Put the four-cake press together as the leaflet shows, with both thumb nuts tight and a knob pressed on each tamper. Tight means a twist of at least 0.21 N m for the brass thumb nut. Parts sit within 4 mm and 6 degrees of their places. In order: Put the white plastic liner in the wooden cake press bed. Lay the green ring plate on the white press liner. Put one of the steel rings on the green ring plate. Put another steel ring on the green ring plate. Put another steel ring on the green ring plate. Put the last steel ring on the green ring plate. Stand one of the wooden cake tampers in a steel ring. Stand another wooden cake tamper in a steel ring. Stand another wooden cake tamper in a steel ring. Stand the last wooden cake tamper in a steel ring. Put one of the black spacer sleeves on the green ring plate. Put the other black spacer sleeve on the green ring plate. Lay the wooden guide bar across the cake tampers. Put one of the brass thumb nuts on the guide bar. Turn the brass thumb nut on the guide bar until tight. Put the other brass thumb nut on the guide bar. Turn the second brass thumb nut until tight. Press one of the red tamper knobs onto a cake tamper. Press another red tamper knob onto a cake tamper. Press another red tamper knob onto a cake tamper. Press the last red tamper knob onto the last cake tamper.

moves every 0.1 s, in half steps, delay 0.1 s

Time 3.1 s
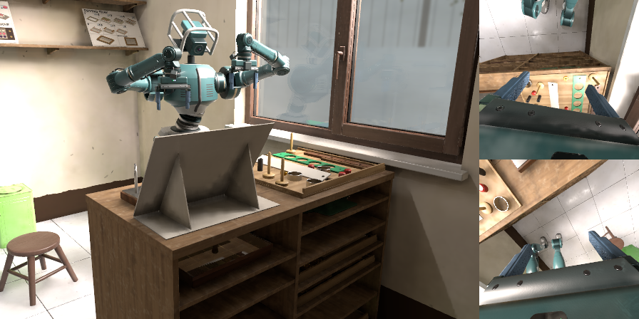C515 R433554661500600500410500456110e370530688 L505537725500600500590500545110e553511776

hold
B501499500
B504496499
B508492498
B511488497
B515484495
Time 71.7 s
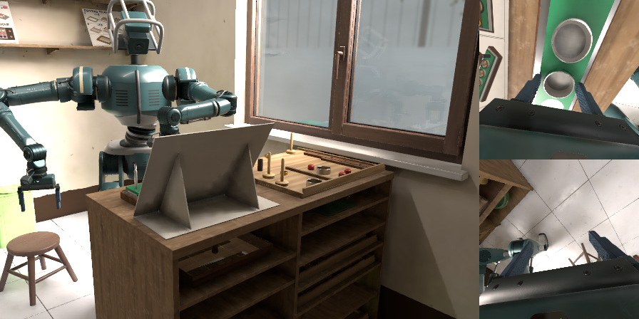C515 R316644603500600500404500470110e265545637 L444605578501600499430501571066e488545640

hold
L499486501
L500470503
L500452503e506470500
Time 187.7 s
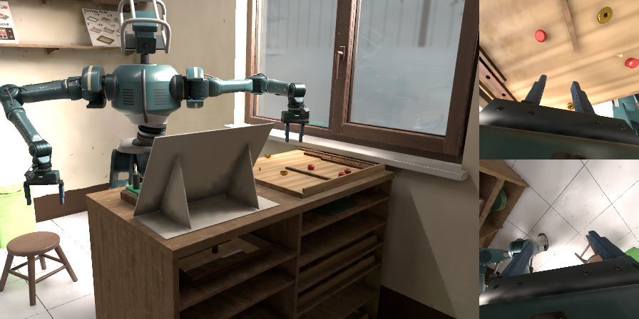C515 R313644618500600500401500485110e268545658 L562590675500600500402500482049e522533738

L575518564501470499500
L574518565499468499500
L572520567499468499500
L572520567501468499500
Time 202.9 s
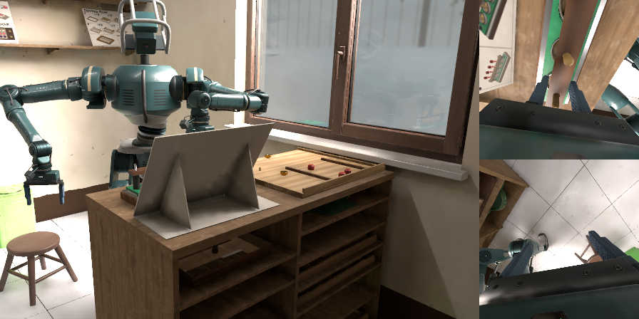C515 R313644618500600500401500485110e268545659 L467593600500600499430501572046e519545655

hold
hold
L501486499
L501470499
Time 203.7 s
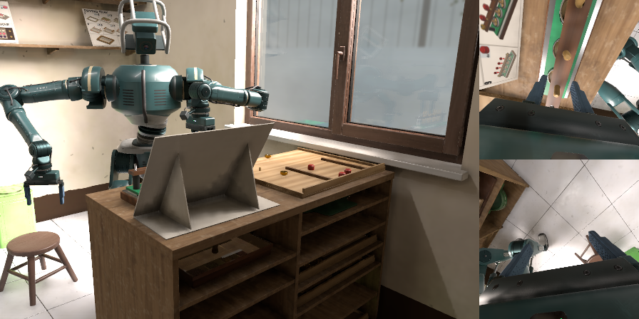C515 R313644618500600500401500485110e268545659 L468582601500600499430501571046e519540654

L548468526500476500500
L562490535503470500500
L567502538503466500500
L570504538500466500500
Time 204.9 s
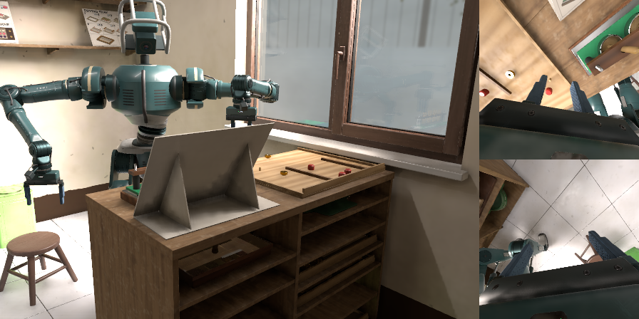C515 R313644618500600500401500485110e268545659 L506580622500600500401501511046e533537691

L565528521500466500500
L562528518500466500500
L560528517500464500500
L556530518500464500500
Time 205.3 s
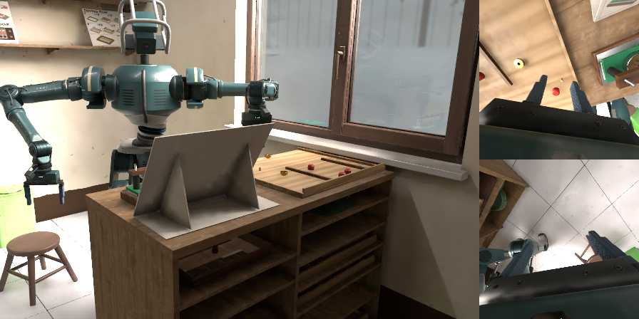C515 R313644618500600500401500485110e268545659 L521586627500600500402500481046e533536702

L556530518500466500500
L559528515501466499500
L561528514501464499500
L556528515499466499500
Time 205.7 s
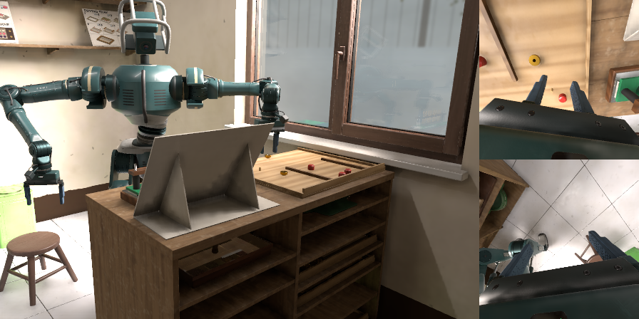C515 R313644618500600500401500485110e268545659 L534593631500600501410500456046e533535706

L553524515499468499500
L548524515500472500500
L537526512500478500500
L525530509500486500500
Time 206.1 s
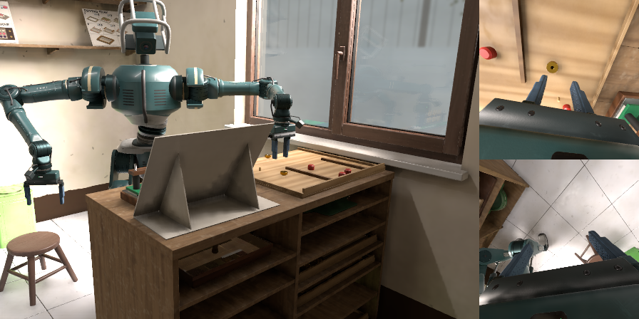C515 R313644618500600500401500485110e268545659 L544599634500600500423500437046e532535708

L514534503499492499500
L507536499
L503530500
L500522500
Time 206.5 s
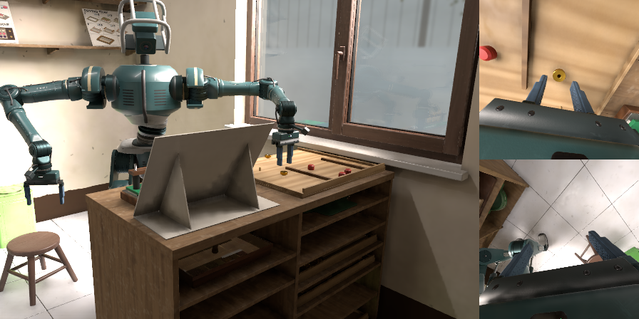C515 R313644618500600500401500485110e268545659 L547606635500600500426500433046e532536707

L499512501
hold
L500500500
hold
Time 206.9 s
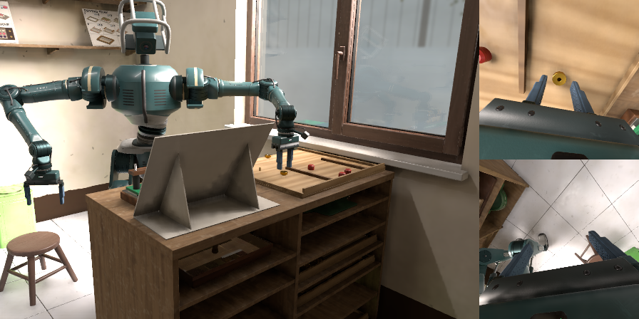C515 R313644618500600500401500485110e268545659 L547608635500600500426500433046e532536707

L500502500500500500495
L500514500
L500526500501502501497
L501528501
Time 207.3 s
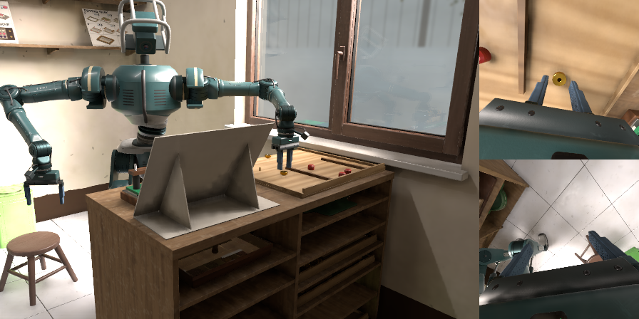C515 R313644618500600500401500485110e268545659 L547610635500600500426500433038e533536706

L501522501
L500514500
hold
L500500500
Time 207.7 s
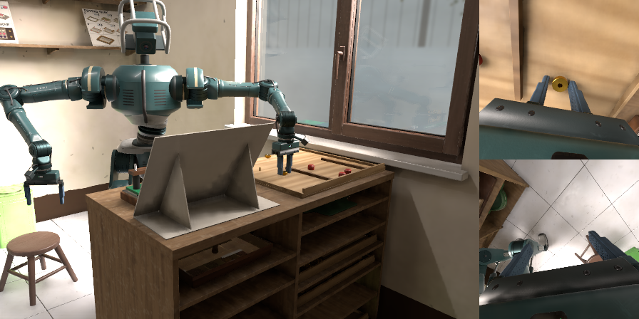C515 R313644618500600500401500485110e268545659 L547614635500600500425500433038e533537705

hold
L500498500500500500494
hold
hold
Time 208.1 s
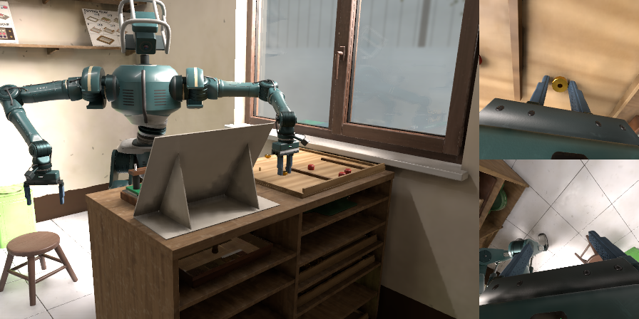C515 R313644618500600500401500485110e268545659 L547614635500600500425500433034e533537705

hold
L499502501500500500494
hold
L500502500500500500494
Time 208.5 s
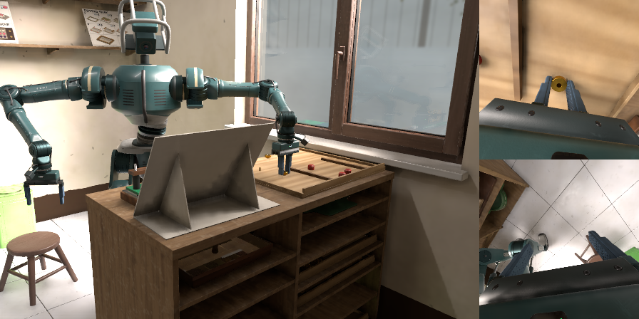C515 R313644618500600500401500485110e268545659 L547614635500600500425500433028e533537706

hold
L500502500500500500494
hold
hold
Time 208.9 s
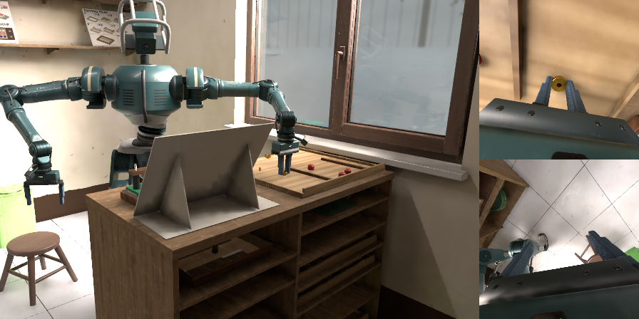C515 R313644618500600500401500485110e268545659 L547614635500600500425500433027e533537706

L500486500
L499470499
L496450498
L489438497
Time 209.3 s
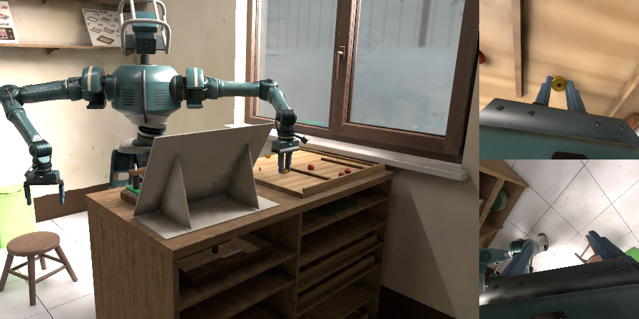C515 R313644618500600500401500485110e268545659 L547610635500600500425500433027e532536707

L466432491
L441430482500498500500
L424434479
L417438480500498500500
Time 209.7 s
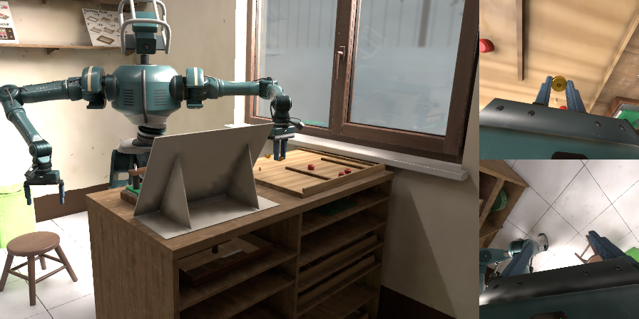C515 R313644618500600500401500485110e268545659 L538595633500600500426500433027e532535707

L414440480500496500500
L414440480
L414442480501498501500
L416448478501498501500e500502448
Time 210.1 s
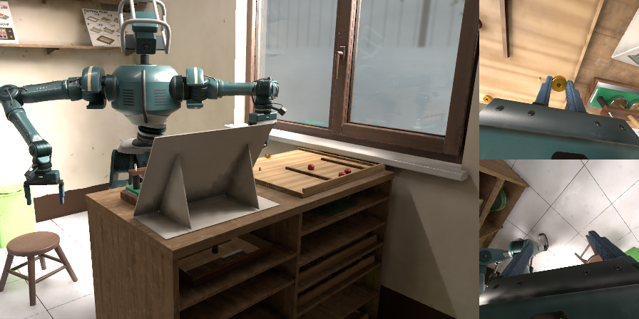C515 R313644618500600500401500485110e268545659 L522583629501600500427500431027e533536703

L416460467
L417476454500498500500e493502421
Re498506504 L419488445
L419494442500498500500e481504408
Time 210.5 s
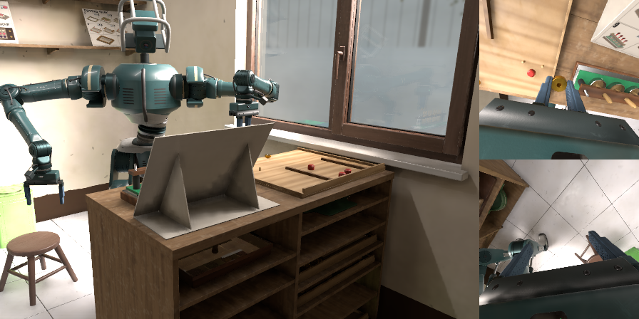C515 R313644618500600500401500485110e269544658 L502574620501600500429501430027e531538683

L419500439
L419500436499498501500
L422504436
L422502436499498501500
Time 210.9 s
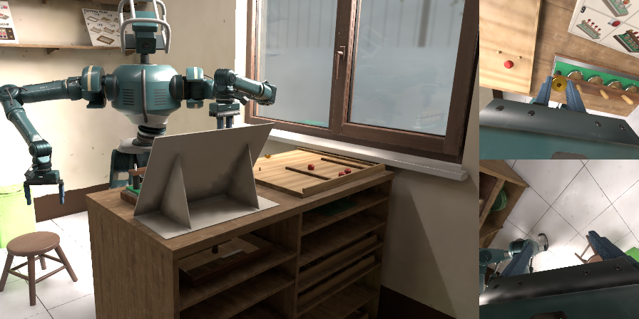C515 R313644618500600500401500485110e268545658 L486574608501600501429501429027e527538668

L418504435
L412506435500498500500e442484420
L411502436500496500500e436472425
Re500502500 L412498437
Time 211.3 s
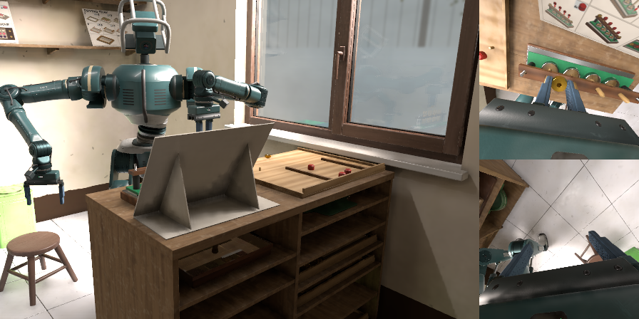C515 R313644618500600500401500485110e268545658 L469575594500600501430501428027e515538649

L414500436e426490435
L415502437497498500500
L418496437497498500500
L421502440
